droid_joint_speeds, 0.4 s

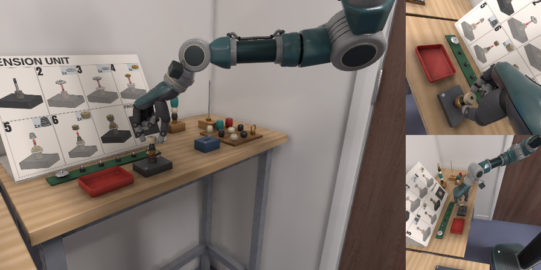R joints 8 45 -30 102 39 -49 6, 487 -197 936, 0 1 -100, 91 42 0, 16, tips 15 25 125, 15 69 126, 6 43 74, -10 40 66, -21 39 60. Torso joints 913. Base. Camera 26 254 1154, 54 -78 -31, -82 -57 2

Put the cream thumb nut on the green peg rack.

[-0.12, -0.19, 0.15, 0.09, -0.50, -0.21, 0.54, 0.84, 0.000, 0.000, 0.000, 0.000, 0.000, 0.000, 0.000, 0.000, 0.000, 0.000, 0.000, 0.000, 0.000, 0.000, 0.000, 0.000, 0.000, 0.000, 0.000]
